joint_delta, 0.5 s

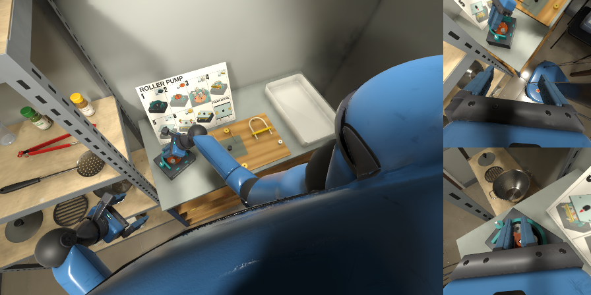R joints -10 10 76 40 -60 116, 562 -5 99, 34 63 -70, 88 -48 0, 18. L joints 14 -23 141 33 -102 107, 336 155 255, 32 -48 -82, -92 -36 -15, 94. Torso joints 845. Camera 87 -31 912, 41 -22 -88, -48 -88 0

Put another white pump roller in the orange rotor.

R500505471509519481482
